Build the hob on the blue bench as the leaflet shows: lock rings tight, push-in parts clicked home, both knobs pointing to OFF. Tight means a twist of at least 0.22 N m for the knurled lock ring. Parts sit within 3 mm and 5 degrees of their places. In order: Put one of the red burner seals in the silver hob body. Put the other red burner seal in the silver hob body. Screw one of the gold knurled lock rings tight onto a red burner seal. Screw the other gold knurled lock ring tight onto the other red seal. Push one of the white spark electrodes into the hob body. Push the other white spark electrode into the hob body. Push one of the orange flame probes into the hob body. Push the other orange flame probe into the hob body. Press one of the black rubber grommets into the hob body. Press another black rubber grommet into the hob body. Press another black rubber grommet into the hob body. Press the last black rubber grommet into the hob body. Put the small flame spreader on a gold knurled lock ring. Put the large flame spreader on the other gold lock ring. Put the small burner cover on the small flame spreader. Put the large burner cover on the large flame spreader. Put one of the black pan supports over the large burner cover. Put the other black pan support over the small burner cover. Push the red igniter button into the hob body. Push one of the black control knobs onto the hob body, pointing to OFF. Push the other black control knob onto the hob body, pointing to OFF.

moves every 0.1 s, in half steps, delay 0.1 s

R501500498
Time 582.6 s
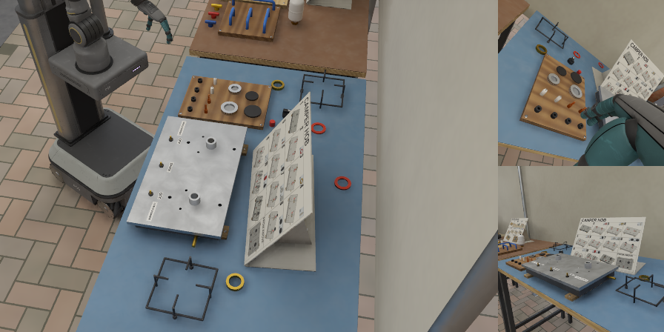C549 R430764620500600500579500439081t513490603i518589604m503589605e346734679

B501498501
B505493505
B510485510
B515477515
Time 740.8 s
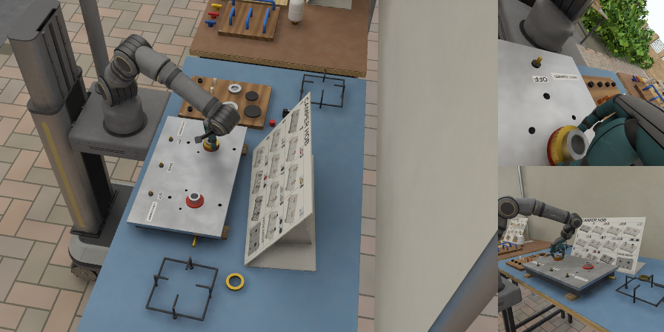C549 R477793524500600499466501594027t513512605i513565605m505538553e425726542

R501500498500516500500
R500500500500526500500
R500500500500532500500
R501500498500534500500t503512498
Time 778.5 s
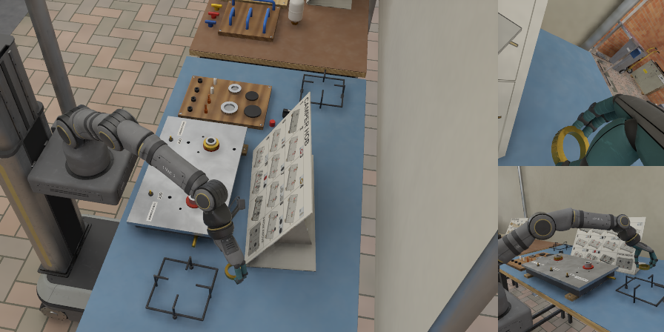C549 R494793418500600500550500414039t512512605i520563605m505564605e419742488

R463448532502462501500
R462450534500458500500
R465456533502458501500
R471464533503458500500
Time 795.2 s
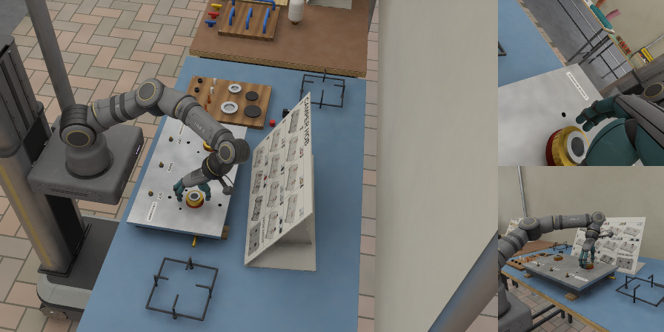C549 R467792471500600502400500502062t512502604i520577606m506576605e438750527

R500500503495500496500
hold
hold
hold
R500500500500478500500
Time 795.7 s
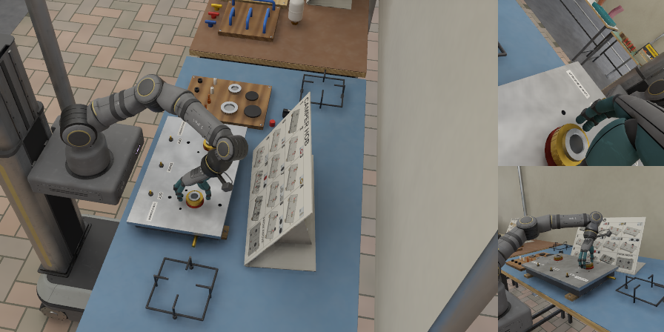C549 R467793472501600499400501502062t512502604i520577606m506576605e438749529

R500500500500452500500
R500500500500418500500
R500498500497396500500
R500498500497380500500
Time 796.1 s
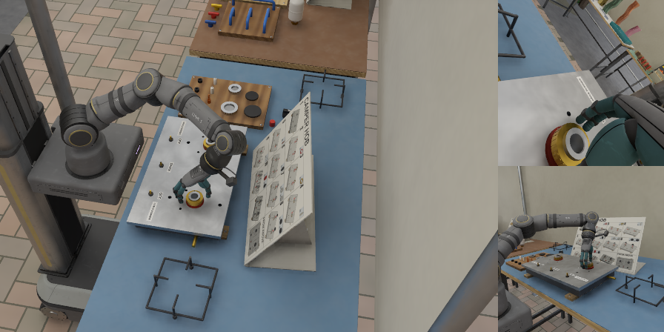C549 R467793472502600500405502468062t512502604i520577606m506576605e434745539

R500498500497376500500e418432575
R498498499499374502500e403422552
R498500499499374502500e393418526
R500500500497374500500e388418498
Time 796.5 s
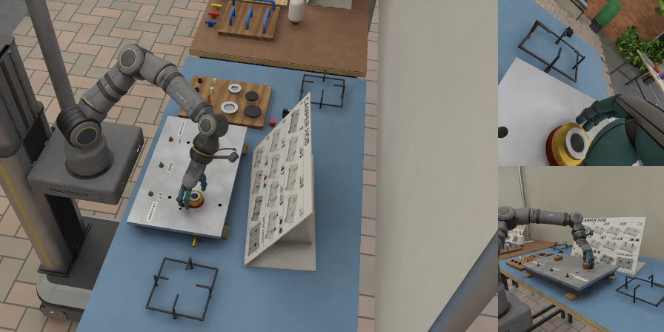C549 R467792472501600501455501411062t512502604i520577606m506576605e418732550

R500500500497376500500
R500498500498376499500
R498500499498378499500
R500504500500390500500
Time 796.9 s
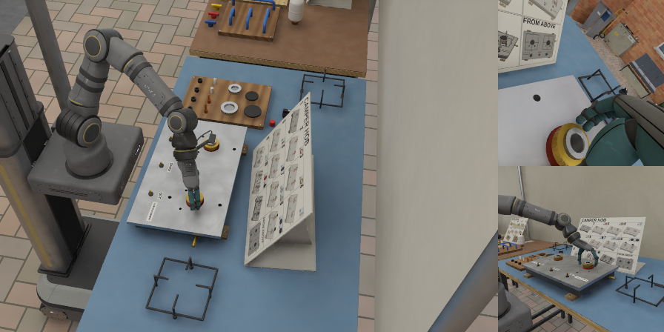C549 R467792472501600500541500409062t512502604i520577606m506576605e395717540

R501508498499404502500
R503506497499414502500
R500502497499418502500
R500498497500418500500
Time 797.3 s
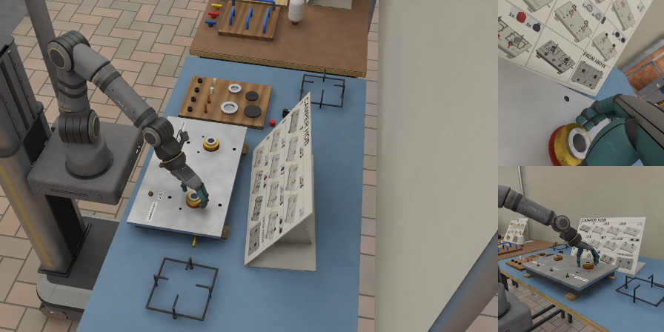C549 R467793472500600500581500441062t512502604i520577606m506576605e386714526

R501498498498414499500
R503498497498400499500
R504498498498386499500
R501498498500378500500
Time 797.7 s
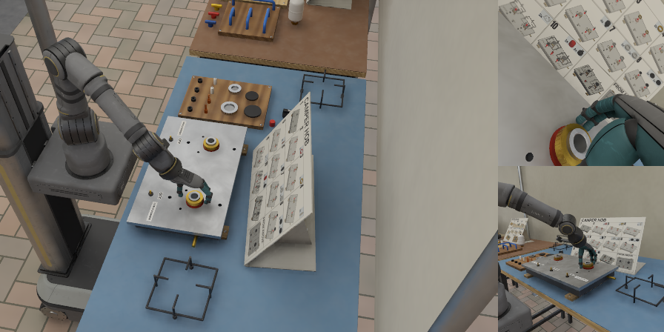C549 R467793472500600500600500504062t512502604i520577606m506576605e387715515

R501498498500376500500e520534384
R500498497500374500500e524546383
R500498497500374500500
R500500497500374500500
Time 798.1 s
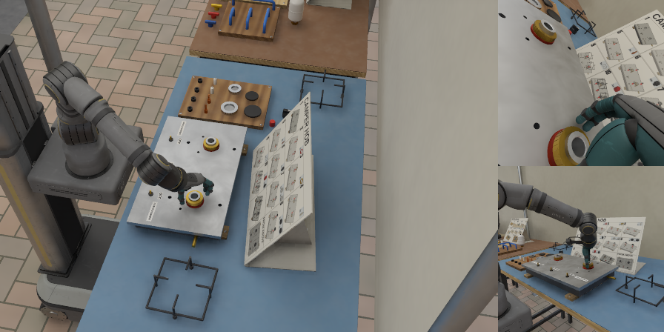C549 R467792471500600500574500567062t512502604i520577606m506576605e391723495

R501502498499380502500
R501502498499398502500
R500500500497424500500
R500498500499456502500
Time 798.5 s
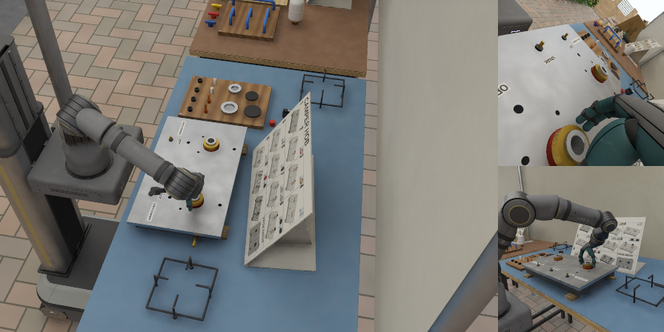C549 R467793471501600500512500599062t512502604i520577606m506576605e402733484

hold
R500500500
R500500500500500500500
hold
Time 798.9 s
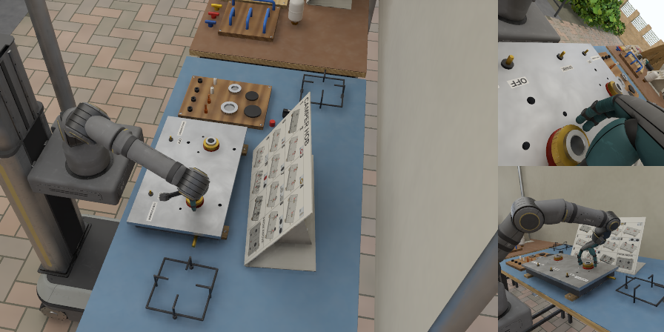C549 R467793471500600500498500600062t512502604i520577606m506576605e403735484

Rt500503500i500498500m500497500
Rt500505500i500496500m500495500
Rt500505500
Rt500505500i500496500m500495500
Rt500505500i500496500m500495500
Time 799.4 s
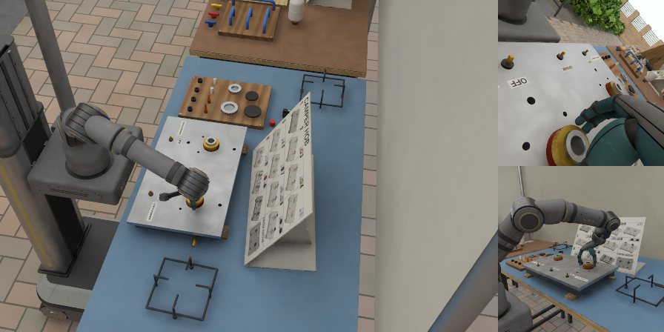C549 R467793471500600500498500600051t513507604i520572606m506570605e403735484

Rt500505500i500496500m500495500
Rt500504500i500496500m500495500
Rt500504500i500495500m500495500
Rt500499500i500495500m500495500
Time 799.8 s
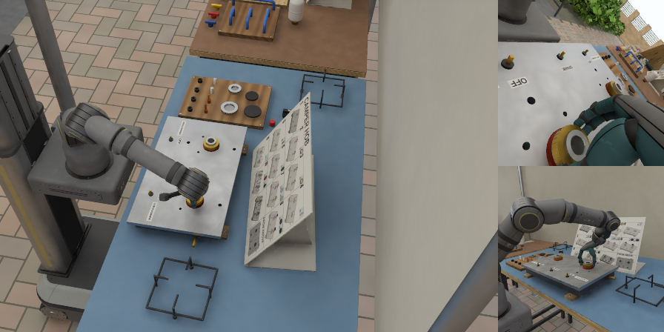C549 R467793471500600500498500600044t513510605i520568606m506566606e403735484

Ri500495500m499500500
Ri500494500
Rt500505500i500498500m500497499
Rt501514499i499494499m500492498
Rt502523496i499489498m500488497
Rt502525495i499487497m499487496
Rt502526494i499486497m499486496
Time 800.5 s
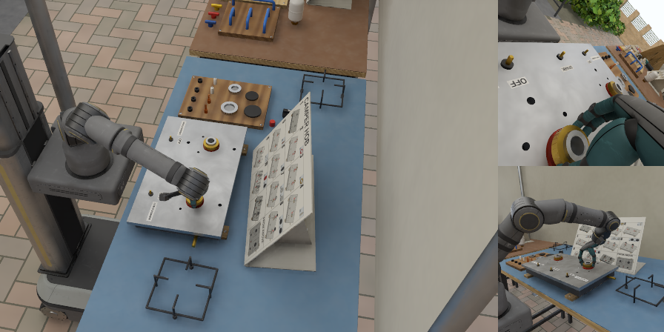C549 R467793471500600500498500600039t513512605i521563605m505564605e403735484

R500498500500502500500i498486497m500485496
R500500500500516500500
R500500500500534500500
R500500500500558500500
R501498498500576500500
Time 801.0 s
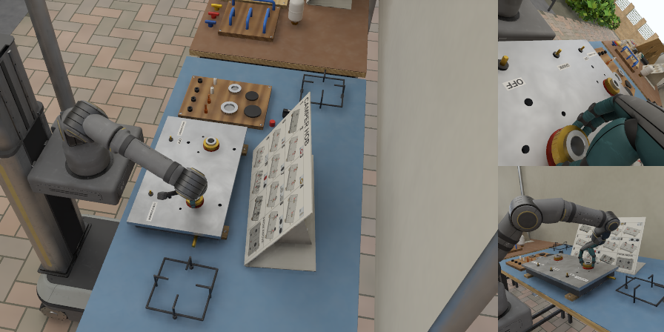C549 R467793471500600499512501599039t513512605i520563605m506563605e400732485

R501498498500586500500
R501498498501590498500
R500500497501590498500
R498500499501592498500
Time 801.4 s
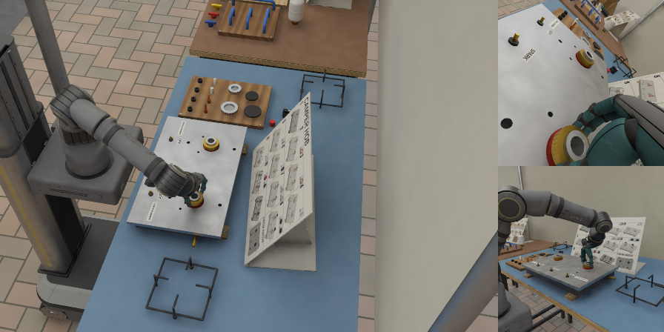C549 R467793471500600500561500579039t513512605i520563605m506563606e392723494

R500500500500592500500
R500498500500592500500
R500498497500590500500
R500498497501590498500
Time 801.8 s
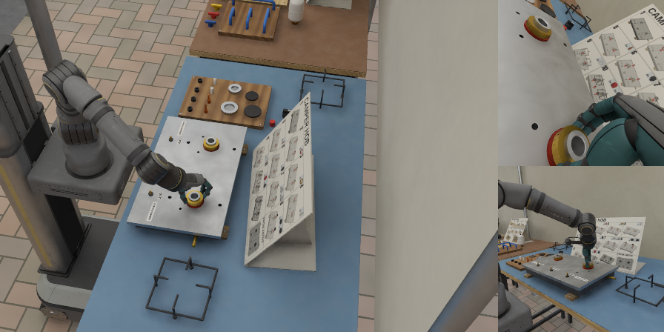C549 R467793471500600500594500533039t512512605i520563605m506564606e388716509

R498498496501590498500
R498498499500590500500
R497498497500590500500
R498498499500588500500
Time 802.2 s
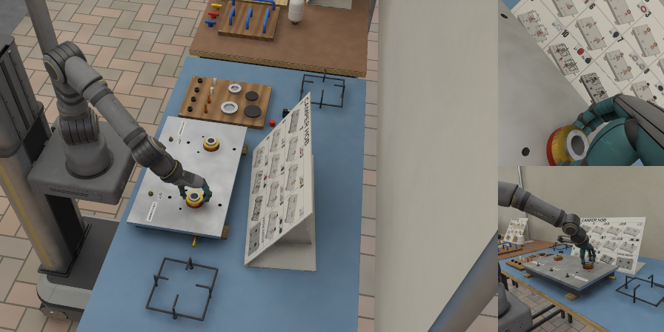C549 R467793471500600500595500470039t513512604i521563606m506564606e386714522

R497498500501586498500e507500552
R497498500501586498500e523504557
R497496500500588500500e544512570
R497496500500590500500e564522583
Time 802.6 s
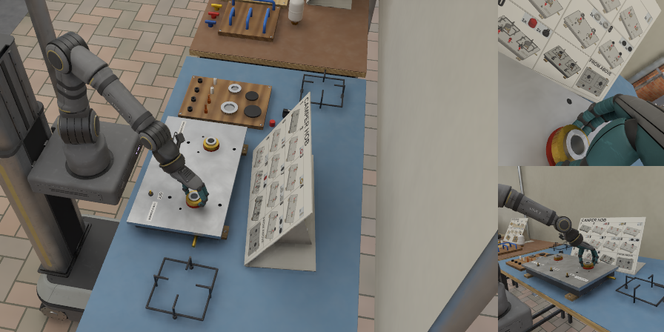C549 R467793471501600501571499429039t513513604i521564606m506564606e389715531

R497498500500590500500
R497498500502590501500
R497498500502592501500
R497498500502592501500
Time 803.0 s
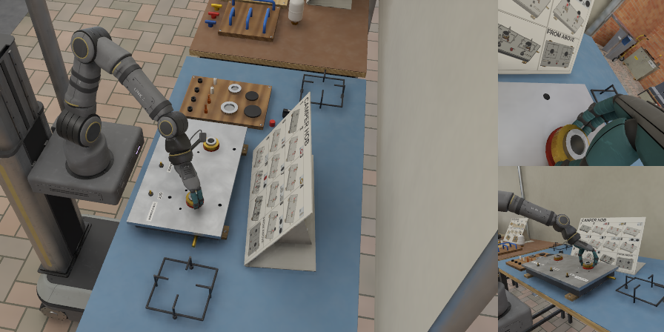C549 R467793471502600501522500402039t514512604i521564606m506564606e404722546

R497498500502592501500
R497498500502590501500
R497498500502590501500
R497498500502590501500
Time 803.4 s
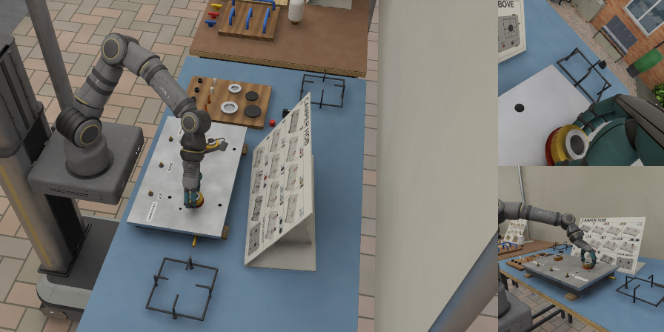C549 R467793471502600500458501409039t514512605i521563606m506564606e420734551

R499498502502590501500
R499498502500590500500
R499498502501590498500t499525494
R499498502501588498500e545536433
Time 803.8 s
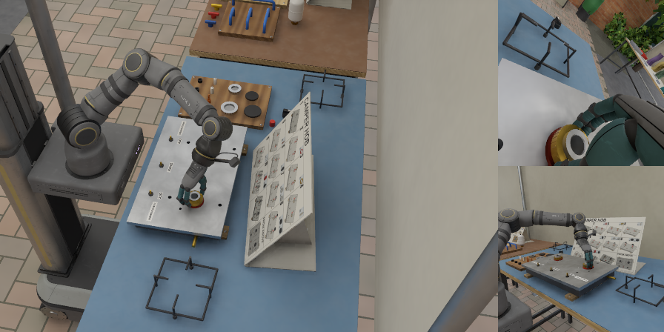C549 R467793471501600499419501441039t514512605i521563606m506564606e432744543

R499498502503576500500e530520432
R499498502503560500500e518512443
R499498502503538500500
hold
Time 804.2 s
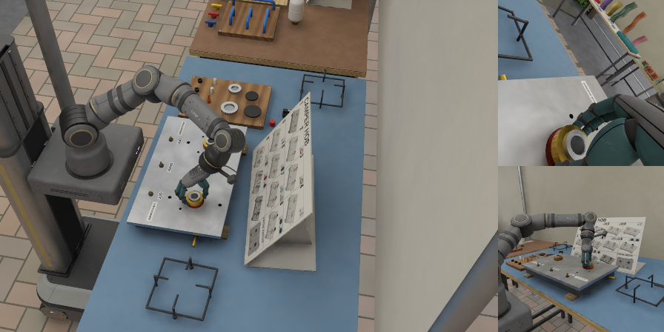C549 R467793471501600499401501483039t514512605i521563606m506564606e436747533

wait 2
Rt499516498i499492499m499491498
Rt500503500i500499500m500498500
Rt500499500i500501500m500501500
Rt500499500i500502500m500502500
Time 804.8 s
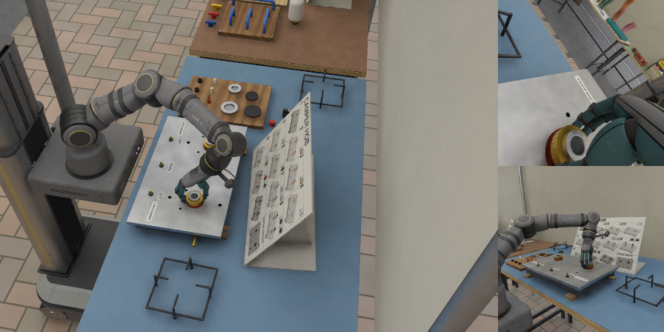C549 R467793471501600500401501488042t514510605i521564606m506564606e436748532

Rt500499500i500502500m500502500
Rt500498500i500502500m500502500
Rt499494499i499508499m500507499
Rt499491499i499511499m500511499
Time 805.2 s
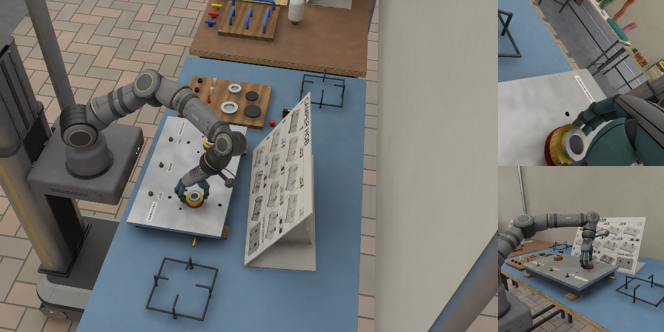C549 R467793472501600500401501487051t514506604i521570605m506570606e436747532

Rt499494500i499509500
Rm500505500
hold
Rt500501500
R501500498
R503498500499500502500
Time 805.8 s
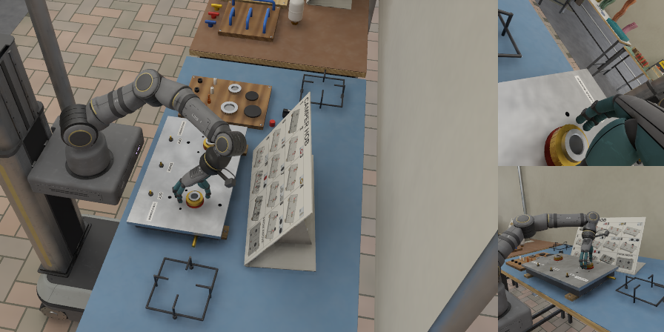C549 R467793472501600500401501487062t513502604i520577606m506577606e436747532

R504496498
hold
hold
hold
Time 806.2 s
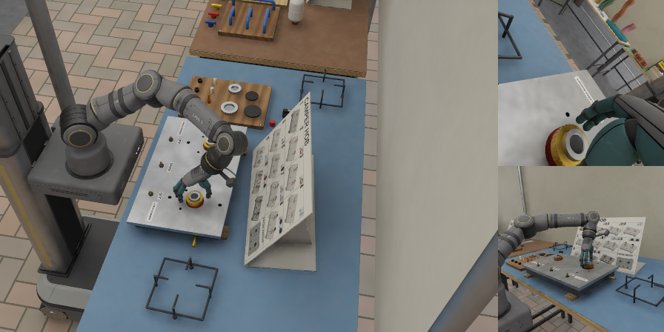C549 R467792471501600499401501487062t513502604i520577606m506577606e437748532

R500500500500478500500
R500500500500454500500
R499498502500422500500
R498498499500400500500e445448574
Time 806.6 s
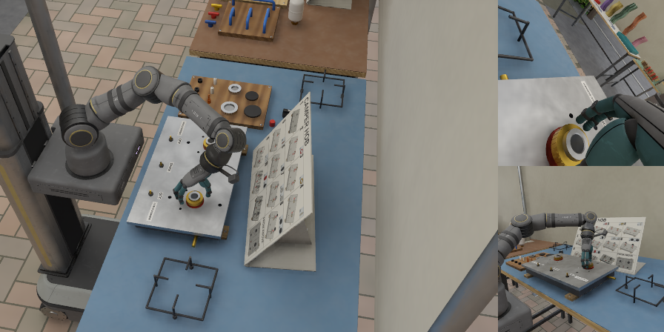C549 R467792472501600500407501463062t513502604i520577606m506577606e434745538

R498498499500384500500e425434573
R498498499499378502500e411426559
R500498500497378500500e400424537
R500500500497378500500
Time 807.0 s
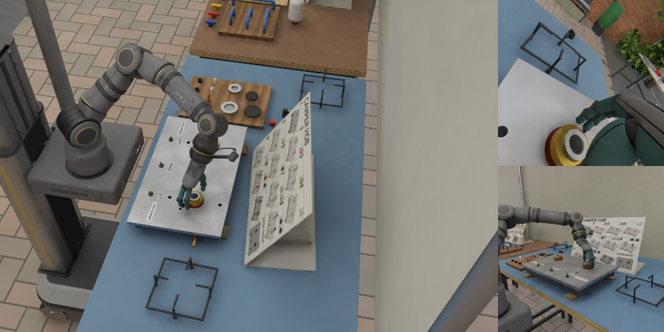C549 R467792471501600500457501410062t513502604i520577606m506577606e419732549

R500500500500380500500
R497500500500380500500
R500498500500380500500
R500500500500382500500
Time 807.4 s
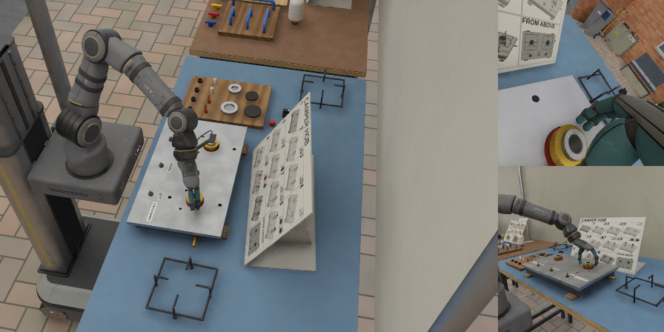C549 R467791472500600500532500405062t513502604i520577606m506577606e398718541

R501504498500392500500
R501508498500406500500
R501504498500414500500
R501500498498414499500
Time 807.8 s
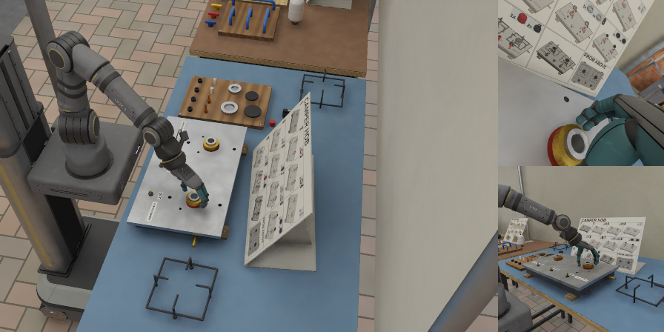C549 R467792472500600501582501442062t513502604i520577606m506577606e386714527

R500498497498412499500
R501498498498406499500
R501498498500394500500
R501498498500384500500
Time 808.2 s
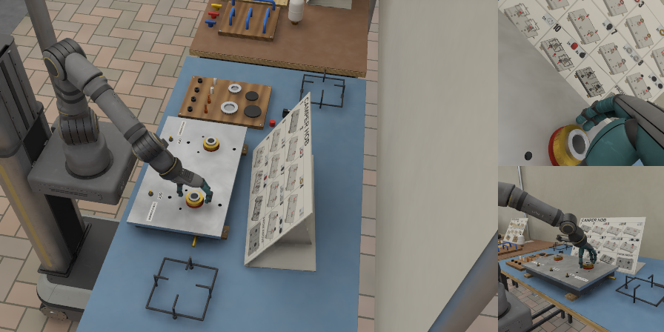C549 R467792472499600500600501498062t513502604i520577606m506577606e386715517

R503500497500380500500
R501500498500378500500e523540387
R501500498500378500500e530552388
R498498496500380500500
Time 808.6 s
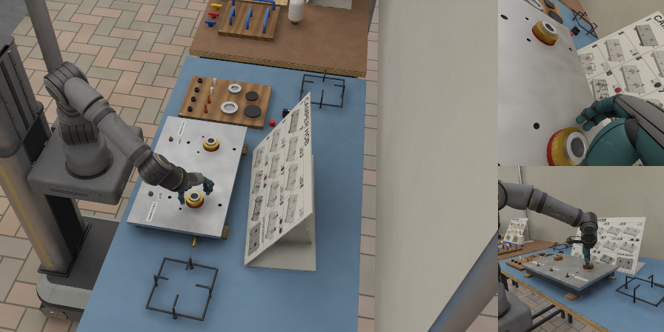C549 R467792472500600499573501568062t513502604i520577606m506577606e391721497

R500500497500380500500
R500502497499390502500
R501502498499410502500
R500500500499438502500
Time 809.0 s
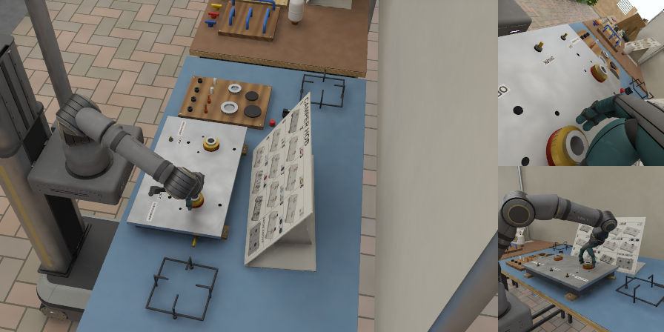C549 R467792471500600499512501599062t513502604i520577606m506577606e401732485

R500498500500468500500
hold
hold
hold
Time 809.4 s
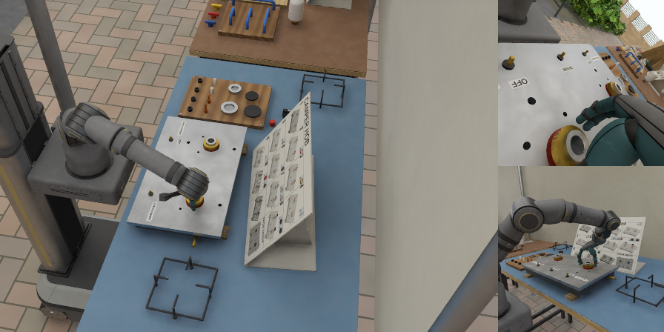C549 R467792471501600499498501600062t513502604i520577606m506577606e403735484

Rt500505500i500496500m500495500
hold
R500500500t500505500i500496500m500495500
Rt500505500i500496500m500495500
Rt500505500i500496500m500495500
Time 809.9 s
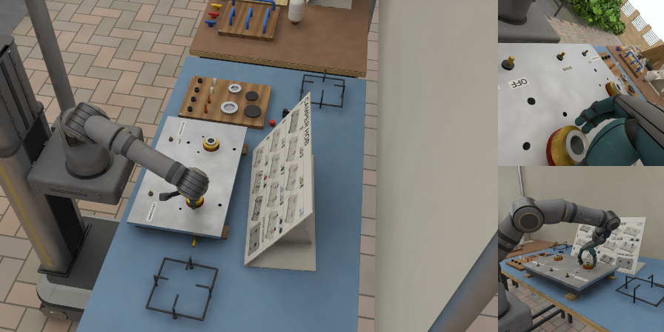C549 R467792471500600499498501600051t513508604i520572606m506571606e403735484

Rt500505500i500496500m500495500
Rt500504500i500496500m500495500
Rt500499500i500496500m500494500
Ri500495500m500499500
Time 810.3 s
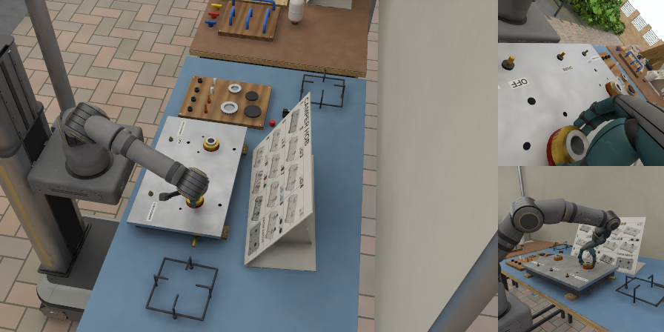C549 R467792471500600499498501600044t513510604i520567606m506566606e403735484

Ri500495500
Ri500499500m500498499
Rt500510499i500496499m499494498
Rt501519497i499492498m499490497
Rt502526494i499488497m499486496
Rt502524495
Rt502524495i499487498m500485496
R502498501500506500500
R500498500500522500500
